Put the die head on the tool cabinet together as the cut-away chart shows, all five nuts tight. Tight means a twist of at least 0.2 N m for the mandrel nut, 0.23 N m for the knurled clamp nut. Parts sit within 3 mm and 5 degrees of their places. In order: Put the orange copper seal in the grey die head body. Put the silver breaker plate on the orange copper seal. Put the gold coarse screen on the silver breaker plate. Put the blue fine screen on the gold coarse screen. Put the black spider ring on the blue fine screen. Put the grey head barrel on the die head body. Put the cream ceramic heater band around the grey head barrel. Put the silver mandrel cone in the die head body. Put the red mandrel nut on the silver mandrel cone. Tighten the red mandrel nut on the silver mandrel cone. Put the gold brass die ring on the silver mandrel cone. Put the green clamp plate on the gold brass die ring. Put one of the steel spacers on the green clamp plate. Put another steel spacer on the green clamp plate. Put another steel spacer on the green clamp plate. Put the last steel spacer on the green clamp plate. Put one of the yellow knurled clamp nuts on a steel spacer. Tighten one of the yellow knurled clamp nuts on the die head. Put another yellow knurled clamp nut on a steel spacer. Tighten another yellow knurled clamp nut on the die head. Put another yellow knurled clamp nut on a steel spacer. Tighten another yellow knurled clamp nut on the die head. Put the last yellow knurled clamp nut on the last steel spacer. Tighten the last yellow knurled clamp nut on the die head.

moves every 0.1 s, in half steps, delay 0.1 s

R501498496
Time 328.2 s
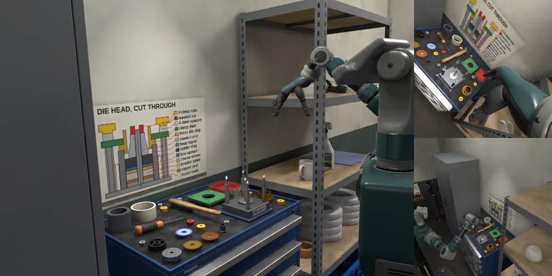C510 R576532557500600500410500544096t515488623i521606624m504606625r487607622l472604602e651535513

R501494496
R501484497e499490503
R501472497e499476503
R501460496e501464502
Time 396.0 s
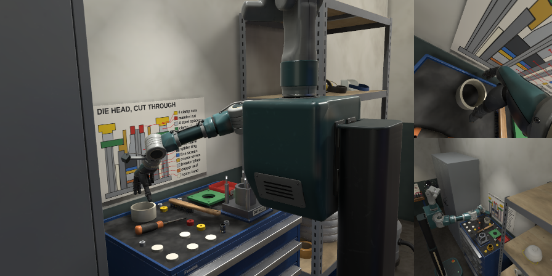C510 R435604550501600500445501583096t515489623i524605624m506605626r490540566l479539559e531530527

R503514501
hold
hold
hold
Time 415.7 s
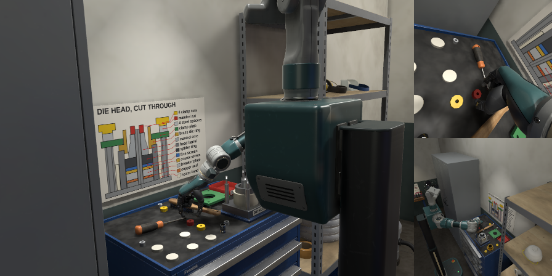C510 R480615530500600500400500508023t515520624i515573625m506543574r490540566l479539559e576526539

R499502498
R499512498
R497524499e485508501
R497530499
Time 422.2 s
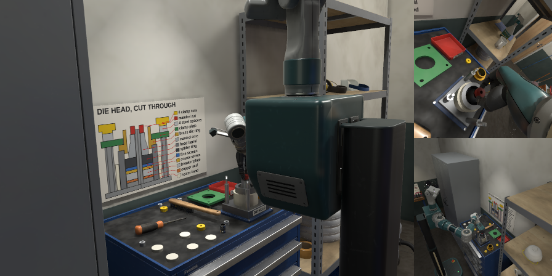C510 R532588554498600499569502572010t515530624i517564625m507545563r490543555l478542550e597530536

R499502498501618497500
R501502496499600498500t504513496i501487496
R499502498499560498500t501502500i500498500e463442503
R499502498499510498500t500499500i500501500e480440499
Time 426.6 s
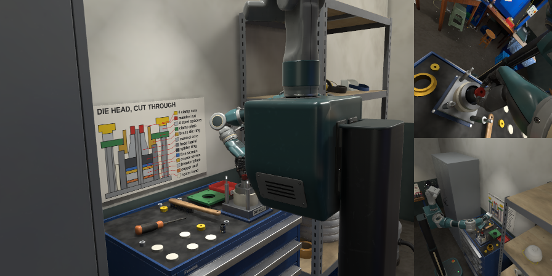C510 R532588554500600500562500422010t515529624i517564625m507543568r490540561l479540555e582518538

R503500497500608500500m500500497r500501497l500501498
R502500495500610500500
R501500496500610500500t504520493m500501498r500501498l500501498e580510481
R501500497501608502500
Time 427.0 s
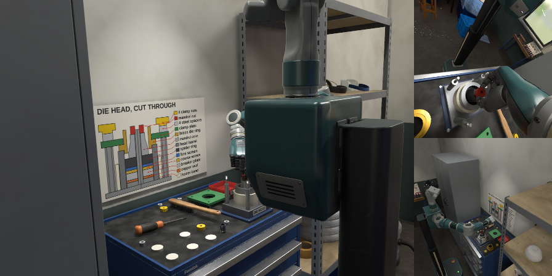C510 R532588554501600500489500401010t514529624i517564625m507543565r490541558l479540552e594521537

R501500497501608502500
R502500495501608502500m500501499r499501499l500501499
R502500495500608500500
R502500495500608500500
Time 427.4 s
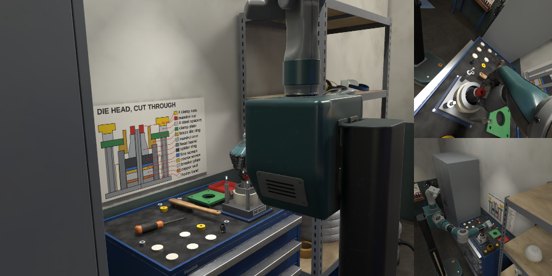C510 R532588554500600500423500437010t514529623i516564625m507545563r490542556l478541551e612523530

R501500496503604501500
R501500496503594501500
R501500496503586501500t505520494r500501500
R501502496502580499500
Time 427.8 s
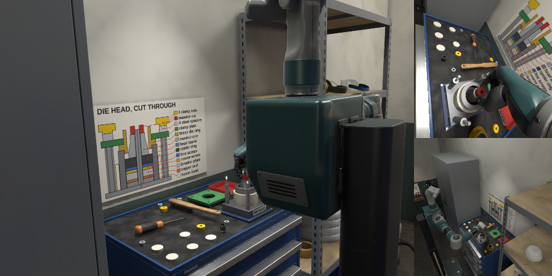C510 R532588555500600499400500503010t514530623i516564625m507545563r490542556l478542551e627527521

R500502494502578499500
R500502494500578500500
R500502494500580500500
R500502494502582499500
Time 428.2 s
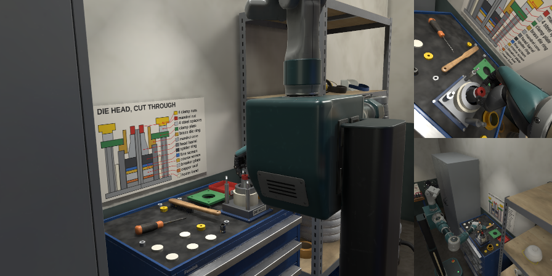C510 R532588555500600499417500557010t516530624i516564625m507545563r490543556l478542550e631529518

R498502494501586497500
R498502494501596497500
R498502494501604497500
R498502494502608499500
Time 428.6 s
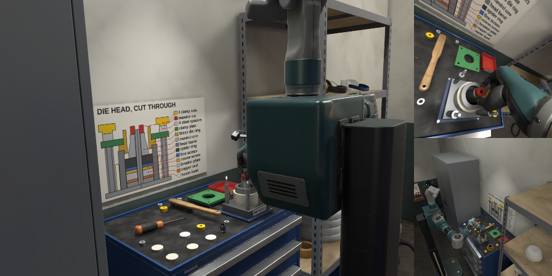C510 R533588554499600499478501598010t516530624i516565625m507545563r490543556l478542550e620526526

R499502496501608497500e393466552
R499502496501608497500e387458546
R499500496501610497500
R499502496499610498500e412488526
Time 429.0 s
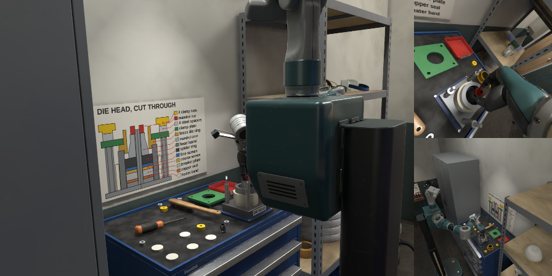C510 R532588554499600500554500584010t516530624i516564625m507545563r490543556l478542550e599520535

R499502498499608498500
R499502496499608498500e430494513
R499502496499602498500t503515495i501486495e441482507
R499500498499568498500t501505499i500495499
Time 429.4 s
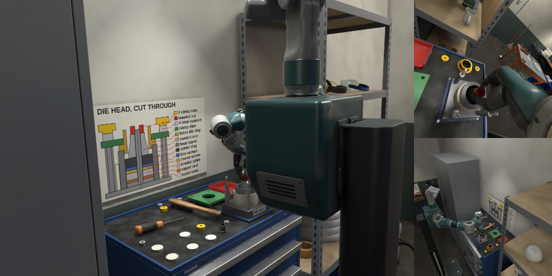C510 R532588554499600500595501532010t516530624i516564625m507545563r490543556l478542550e588520538

R499500498499524498500t499499500i500501500e483484500
R501500497500464500500t500498500i501501500e503478497
R501500496500418500500t500498500i501502500
R502498495500396500500t500498500
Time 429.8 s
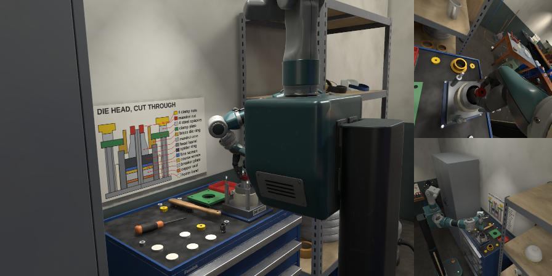C510 R532589555500600500595500530013t515528624i516566625m507545563r490543556l478542550e584515538

R501498496500392500500t500496500i500504500
R501498496500392500500i500503500
R499498496501392502500t500497500i500502500m500499502r500499502l500499501
R499498496501392502500t500498500i499501500m500499506r500498503l500499503
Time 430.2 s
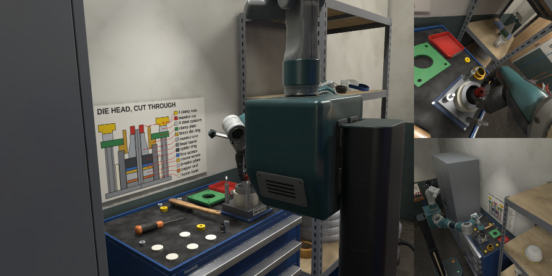C510 R532589554500600499547501588019t515524624i516570625m507545563r490543556l478542550e597515535

R499498498503392501500r500497504l501498506e613548454
R501498497503392501500i499501500m499500506r500499506l500500504
R501498497501394502500m499500505l500500502
R501498497501402502500m500499505r500500504l500500502
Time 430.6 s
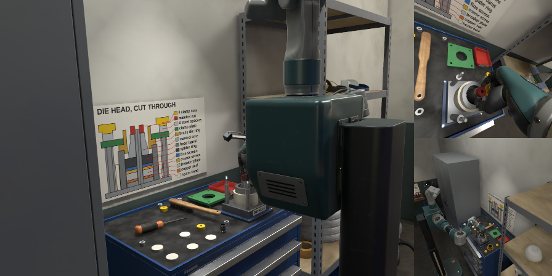C510 R532589554501600499462501592020t515522624i515571625m506544571r490541563l478540556e623525524

R499498498501410502500m500500502
R499498498501414502500m500500502r500500502
R500498500499420503500l501500502
R500498500499422503500r500500501
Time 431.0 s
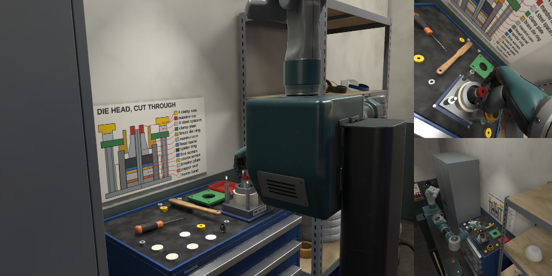C510 R532589554501600500415501552020t515522624i515572625m506543574r490540566l478540558e631529518

R500498500499422503500
R499498498499422503500l500499501
R499498498500420500500
R499498498500412500500
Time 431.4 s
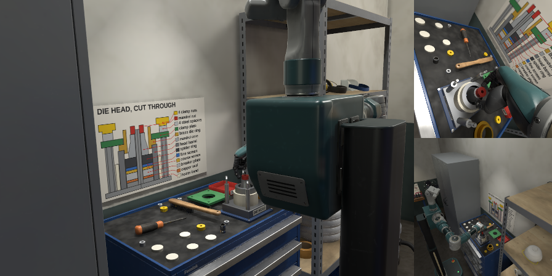C510 R532589554500600500400500506020t515522624i515572625m506543574r490540566l479539559e630528519

R499498496500404500500
R499498496501398502500
R499498496500394500500e418480545
R501498496500392500500
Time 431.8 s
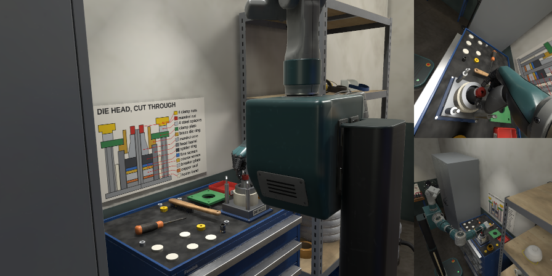C510 R532589554500600500420500441020t515522624i515572625m506543574r490540566l478539560e619525527

R499496496500392500500
R501500496499392498500e405486532
R501500497501390497500
R501498497501390497500e411482520
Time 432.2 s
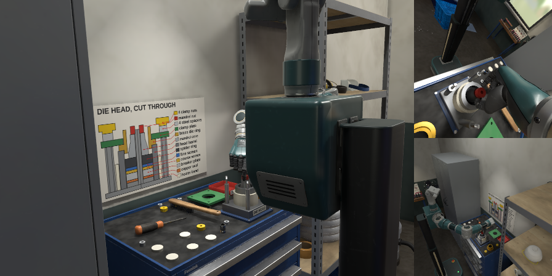C510 R532589554499600500484500401020t515522624i515572625m506543574r490540566l478539560e600522535

R501500496501392497500
R501498497501392497500e437488508
R501498497502394499500
R501498497502422499500t500506500i500494500
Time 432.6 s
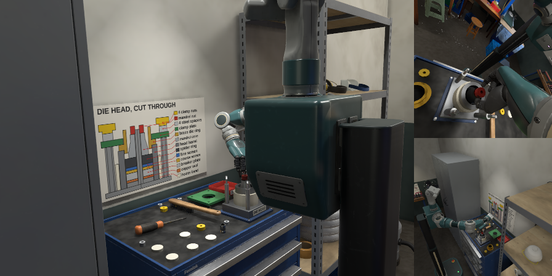C510 R532588554499600499566500425020t515522624i515572625m506543574r490540566l478539560e583519538

R501500497501460497500t500504500
R501500497t500506499i500494499m500500499r500500499l501500499e489494500
R501500497502498499500t500501500i500499500m500501500r501500500l501500500
Rt500497501i500497501
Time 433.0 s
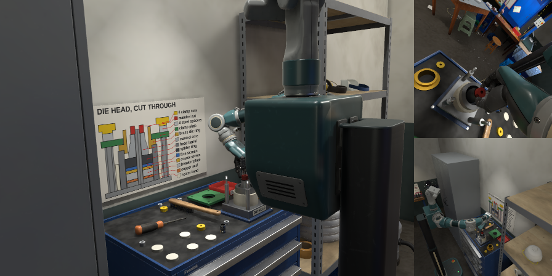C510 R532589554500600499578500438013t515527624i515566625m506544574r490540566l479539559e581518538

R501498496t501504499i501495499r500500499
R501498496500504500500t501515497i502486496m500500497r499500497l500500498
R499498496500536500500t502523493i503479492
R499498498500576500500m500500497r500500497l501500497
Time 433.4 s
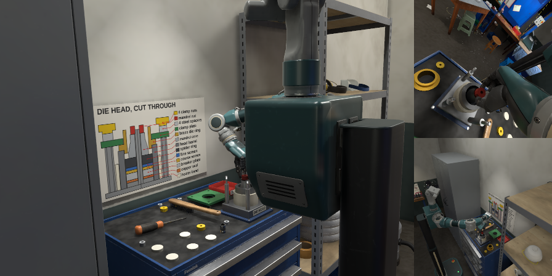C510 R532589554500600500576500435011t515528624i516564625m506544572r490540564l479539558e581518538

R501498497500600500500t502521493i503479492m500500497r500500497e539512496
R501498497500608500500m500500497l501501497
R501498496502610499500m500500497r500500497e566508489
R501498496501608502500m500500497l500500498
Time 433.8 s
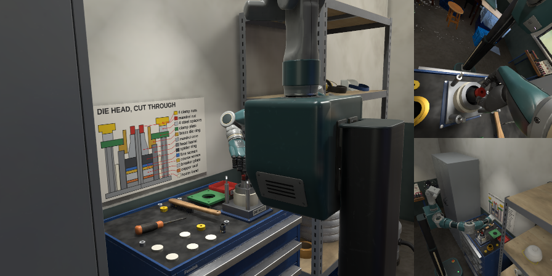C510 R532589554501600500505500400010t515529624i515564625m506544568r490540560l479540555e593521537

R501498496501608502500m500500497r500501497l500500498
R501498496501608502500e591510469
R501498496500608500500m500500497r500501498l500501498
R501498496500608500500
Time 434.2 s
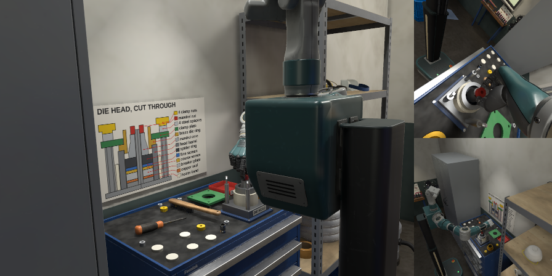C510 R532589554501600500441500419010t514529624i515564625m507544565r490541558l479540553e606522533

R501498497501608502500
R501498496503606501500m500501499r499501499l500501499
R501498496503598501500
R501498496503588501500
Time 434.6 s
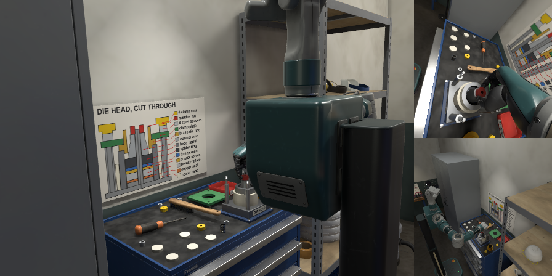C510 R532589554501600500400501491010t514529624i515564625m507545563r490542556l478541551e627527522

R501498496501582502500r500502499
R501500496500578500500
R501500496502578499500
R500500494502578499500
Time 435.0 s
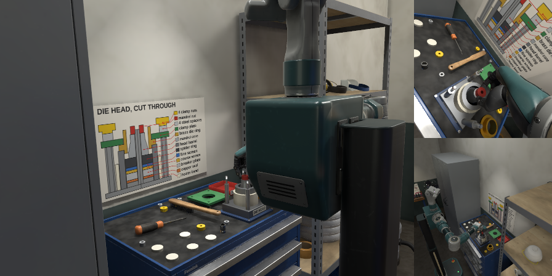C510 R532589554500600499409500540010t514529624i515564625m507545563r490543556l478541551e631529518

R501500496502582499500
R501500496502586499500
R500500494501592497500
R500500494501600497500e429476550
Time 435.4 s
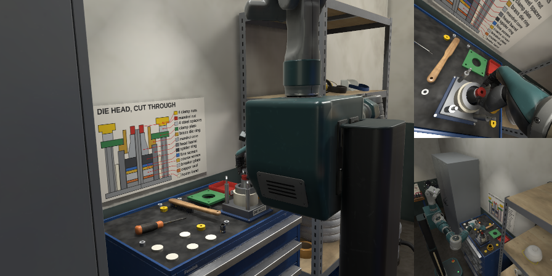C510 R532589554499600499448500585010t514530624i515564625m507545563r490543556l478541551e628528520

R500500494501606497500
R501498496501610497500e398472554
R501500496501610497500
R501500496501608497500e397478538
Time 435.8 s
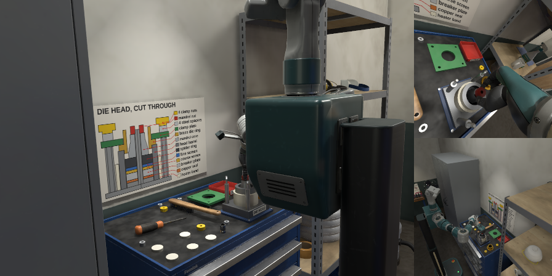C510 R532589555499600500531501595010t515529624i515564625m507545563r490543556l478541551e606522533

R501500496501608497500
R501498496499608496500e414490521
R501498496499608496500e425496515
R501498496499608498500t503518495i503481494e435486509
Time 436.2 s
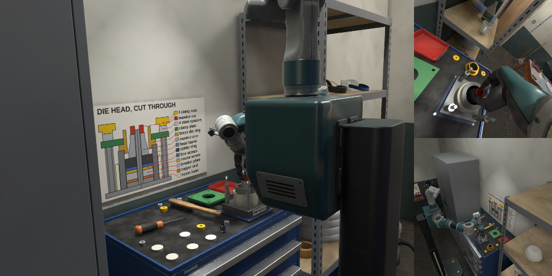C510 R532589554499600500584501554010t515529624i515564625m507545563r490543556l478541551e592520537

R501498496500580500500t501508498i501491498e461484504
R499498496500538500500t499500500i500501500e481484501
R501500496500480500500t500499500e497476497
R501500496500430500500t500499500i500501500
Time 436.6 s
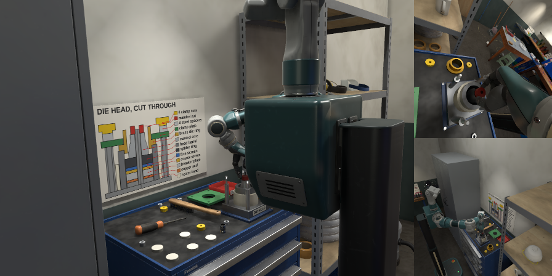C510 R532589554500600500598500518013t514528624i515566625m507545563r490543556l478541551e583516538

R501498496500400500500t500498500i500501500
R501498497500392500500t500496500i500503500
R501498497502392499500t500494500i500505500m500499505r500498504l500500503
R499498496502392499500t500496500i500505500m500498507l500499503
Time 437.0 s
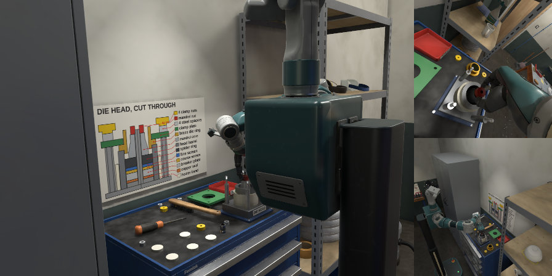C510 R532589554500600500560500580018t515524624i515569625m507545564r490543557l478541552e596515536

R498500494500392500500i500503500m500498507r500498507l501498506
R499498496501392502500m500500506r500499504l500499503e612546457
R501498497501392502500r500500504l500500503
R503498497501394502500m500500502r500500502l500500502
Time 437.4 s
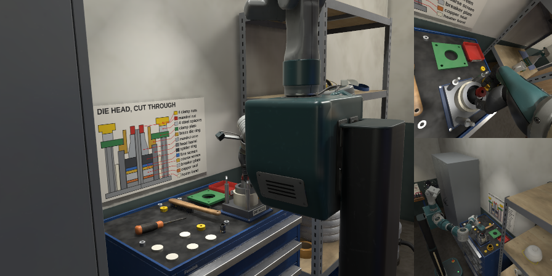C510 R532589554501600499496501600021t514522624i515572625m507543572r490541563l478540556e611520531

R501498497501398502500m500500502r500500502
R499498498501406502500r500500502
R499500498499414503500l501500501
R499500498499420503500
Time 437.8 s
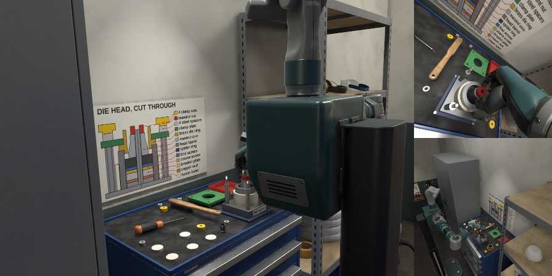C510 R532589554501600500431501573021t514522624i515572625m507543574r490541565l478540558e628527520

R502498499499422503500r500499501
R500496500501422502500l500499501
R499498498501422502500
R499500498500420500500
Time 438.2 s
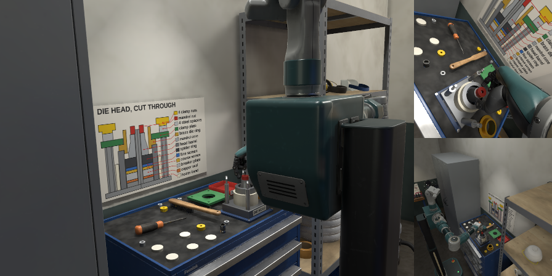C510 R532589554501600500403500524021t514522624i515572625m507544574r490540567l479539560e631529518

R499498498500414500500
R499498496498408501500
R499498496498400501500
R499498496500394500500e419480547
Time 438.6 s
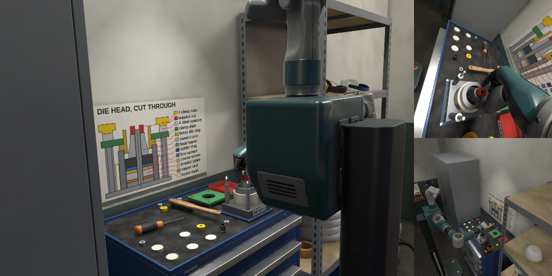C510 R532589554501600500411500454021t514522624i515572625m507544574r490540567l479539560e620525526

R499498496500392500500
R501498496500392500500
R501498496500392500500e406488534
R501500497500392500500
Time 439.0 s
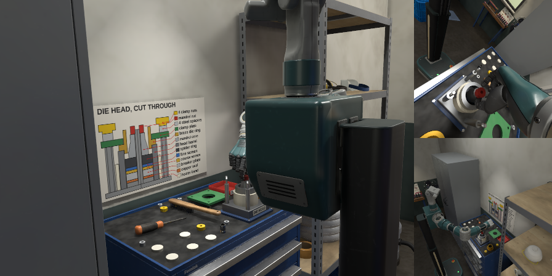C510 R532589554499600500460500408021t514522624i515572625m507544574r490540567l479539560e606523533

R501498497501390497500e408486523
R501500496501390497500
R501498496501392497500e433486510
R503500497501392497500
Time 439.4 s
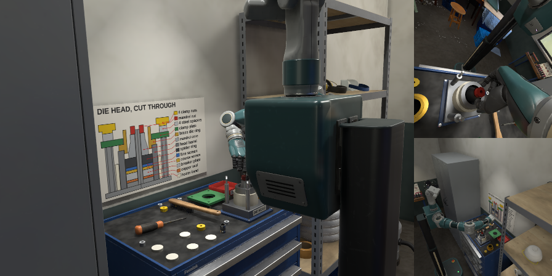C510 R532589554499600499545500411021t514522624i515572625m507544574r490540567l479539560e586520538

R503498497504412499500t501505500i500495500e465484502
R501500497504450499500t500510500i500490500
R501498497502480499500t501504499i501496499m500500499r500500499l500500499
Rt500499500i500499500m499500500
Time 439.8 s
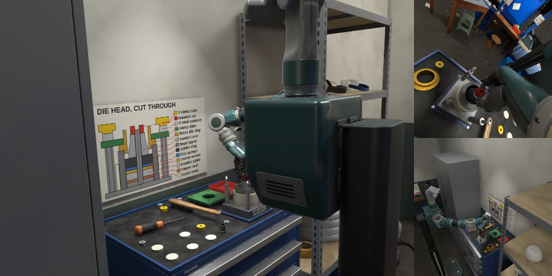C510 R532589554499600500577500437012t515528624i515566625m507544574r490540567l479539560e582518538

Rt501504499i501494499
Rt501514497i501486497m500500497r500501498l501501498
Rt502522494i503479493r500500497l501501497
R499500496502524499500t502521493i503479492m500500497r500500497
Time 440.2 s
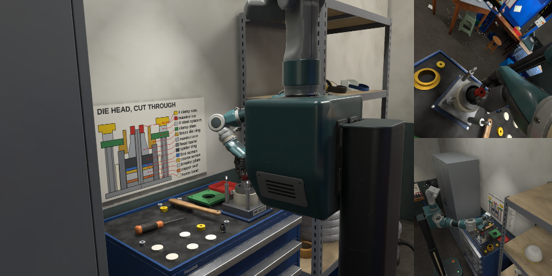C510 R532589554500600500578500438010t515528624i515564625m506544572r490540565l479539558e581518538

R499500496502566499500t502521493m500500497r500500497l500500498
R501500497500596500500t502521493m500500497r500500497l500500498e532516499
R501500497498606501500i504479492m500500497r500500497l500500498
R501500497500608500500m500500497r500500497l500501498e562512490
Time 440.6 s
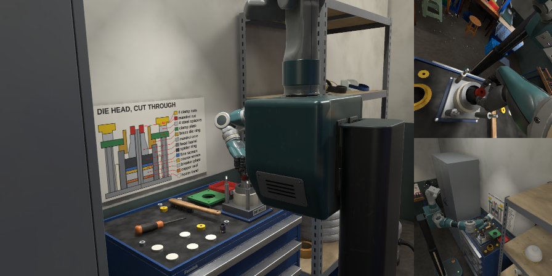C510 R532589554500600500530500405009t515529624i515563625m506544568r490540560l479540555e588520538

R501500497500608500500
R502500495501608502500m500500497r500501498l500501498e585504477
R502500495501608502500
R502500495500608500500
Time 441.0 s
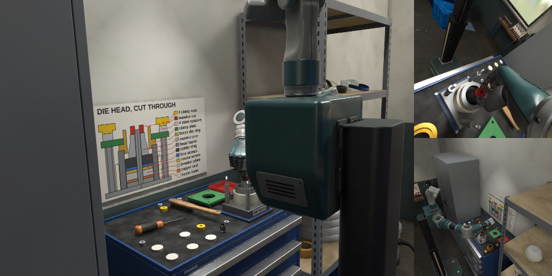C510 R532589554500600500463500407009t514529624i517563625m506544565r490541558l478541553e600521535

R501500496500608500500t505521493m500501498r499501498l500501499
R501500496503608501500
R501500496503606501500
R501500496501600502500r500502499
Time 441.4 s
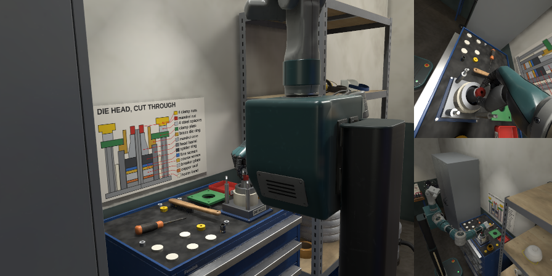C510 R532589554501600500405500469010t514529624i517563625m506545563r490541556l478542551e623526524

R501500496501590502500
R501500496502582499500
R500500494502578499500
R502500493502578499500
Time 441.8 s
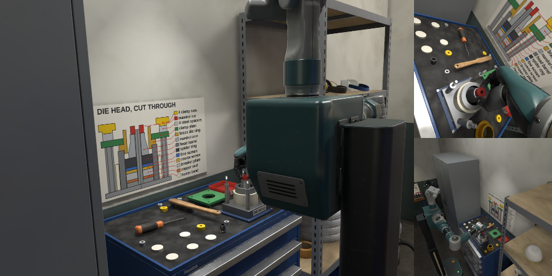C510 R532589555500600499405500530010t514529624i517564625m506545563r490543556l478542551e631528518

R502500493502578499500
R500500494502580499500
R500500494502584499500
R500500494501590497500t506520493
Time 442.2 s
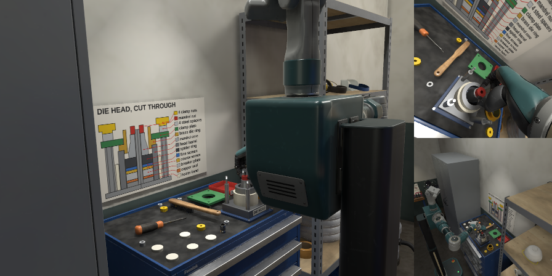C510 R532589555499600499431500573010t514530624i517564625m506545563r490543556l478542551e630529518

R501500496501598497500
R499500496501604497500
R498500494501608497500e399470556
R496500495501608497500
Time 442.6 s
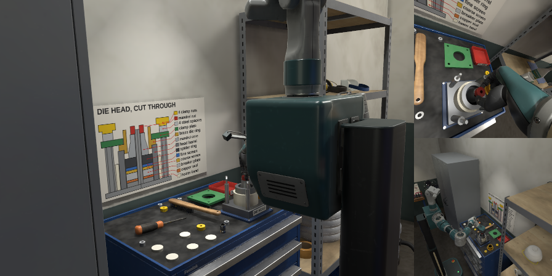C510 R533589554499600499506501600010t516530624i517564625m506545563r490543556l478542551e613524530

R497500497501608496500e390470542
R499500496501608496500
R499500496501608497500e415492523
R499500498499608498500e429498515
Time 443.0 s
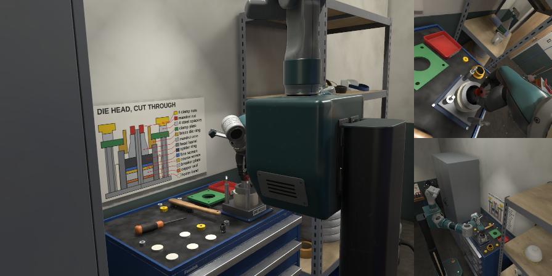C510 R532589554499600500574501567010t516530624i516564625m506545563r490543556l478542551e593521537

R499500498499608498500e431488510
R499500498499590498500t502512497i501488497e446474505
R499498498501552497500t500501500i500499500
R499500498500500500500t500499500i500501500
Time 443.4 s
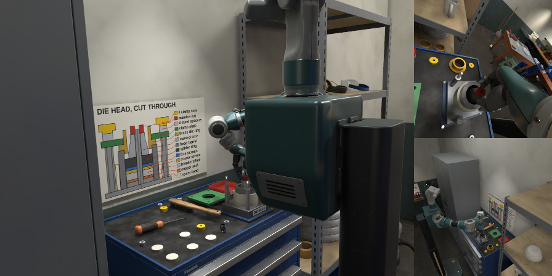C510 R532589554500600500599500514010t516529624i516564625m506545563r490543556l478542551e584518538

R499500498500444500500t501499500i501501500
R501498496500408500500t501498500i501501500e536490493
R500498494500394500500t500497500i500502500
R501498496502392499500t499494500i499505500m500499504r500499502l500499501
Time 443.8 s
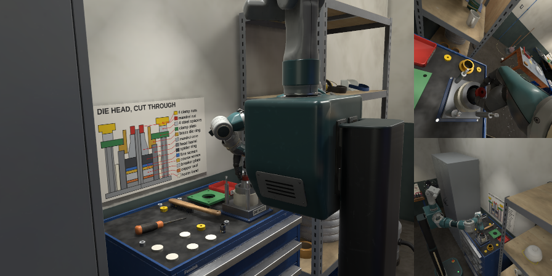C510 R532589554500600499584501554014t516527624i517567625m506545563r490543556l478542551e587516537

R501498496502392499500i498505499m500499506r500498506l501498505e586506479
R501500496500392500500i499503500m500500506r500499504l500499503
R499498496500392500500m500500506r500497504l501499505
R501498497501392502500m500500505r500498504l501499504
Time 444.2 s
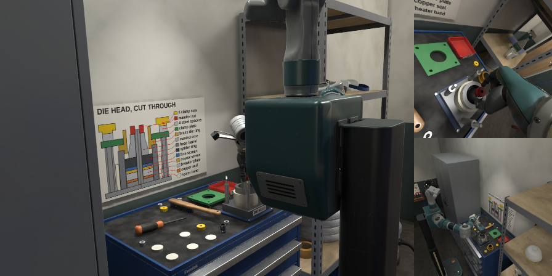C510 R532589554501600499522501598021t515522624i515572625m506544569r490541560l478540555e604517533

R501498497501392502500m500500504
R501498497501396502500l500500502
R499498498501404502500r500500502l500500501
R500498500501412502500r500501502
